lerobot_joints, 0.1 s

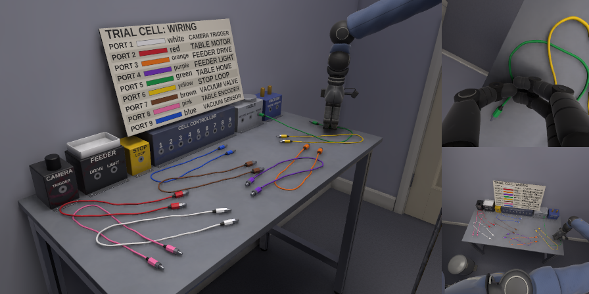R joints 92 99 -121 100 -61 -6 -3, 390 -811 6, -1 -1 -100, -7 100 -1, 0, tips 0 -9 159, 15 5 161, -15 6 161. Torso joints 793. Camera 330 552 505, 33 -85 -41, -93 -36 0
{"j1.pos": 91.8, "j2.pos": 98.6, "j3.pos": -121.0, "j4.pos": 100.2, "j5.pos": -61.4, "j6.pos": -6.1, "j7.pos": -3.4, "grip.pos": 0, "thumb_x.pos": 0.0, "thumb_y.pos": -8.7, "thumb_z.pos": 159.3, "index_x.pos": 15.2, "index_y.pos": 5.0, "index_z.pos": 160.8, "middle_x.pos": -15.2, "middle_y.pos": 5.6, "middle_z.pos": 160.6, "t1.pos": 793.1}

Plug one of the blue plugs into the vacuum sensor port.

{"j1.pos": 91.7, "j2.pos": 98.6, "j3.pos": -121.0, "j4.pos": 100.2, "j5.pos": -61.3, "j6.pos": -6.1, "j7.pos": -3.4, "grip.pos": 0, "thumb_x.pos": 0.0, "thumb_y.pos": -2.7, "thumb_z.pos": 155.7, "index_x.pos": 15.2, "index_y.pos": -1.0, "index_z.pos": 157.7, "middle_x.pos": -15.2, "middle_y.pos": 1.0, "middle_z.pos": 158.0, "t1.pos": 793.1}
